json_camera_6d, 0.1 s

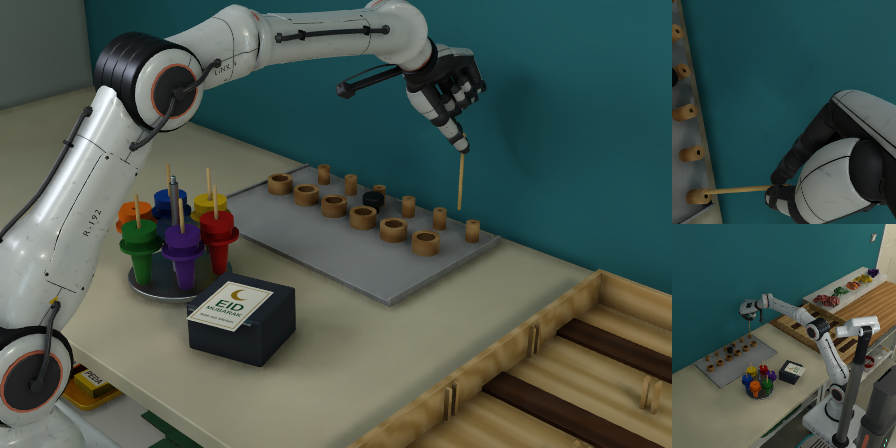R 206 -143 1597, 51 76 40, 11 -52 85, 0, tips 21 53 177, 23 75 179, 9 63 94, -14 58 84, -31 58 76. Base. Camera 779, 0 -90 -44
{"arm": {"position": [0.206, -0.143, 1.597], "rotation": [-0.856, 0.387, 0.342, 0.105, -0.518, 0.849], "gripper": 0.000, "thumb": [0.021, 0.053, 0.177], "index": [0.023, 0.075, 0.179], "middle": [0.009, 0.063, 0.094], "ring": [-0.014, 0.058, 0.084], "little": [-0.031, 0.058, 0.076]}, "base": [0.000, 0.000, 0.000]}

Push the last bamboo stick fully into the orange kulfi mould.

{"arm": {"position": [0.154, -0.152, 1.582], "rotation": [-0.870, 0.424, 0.250, -0.007, -0.518, 0.855], "gripper": 0.000, "thumb": [0.022, 0.059, 0.175], "index": [0.024, 0.070, 0.178], "middle": [0.009, 0.063, 0.095], "ring": [-0.015, 0.059, 0.084], "little": [-0.030, 0.058, 0.076]}, "base": [0.000, 0.000, 0.000]}
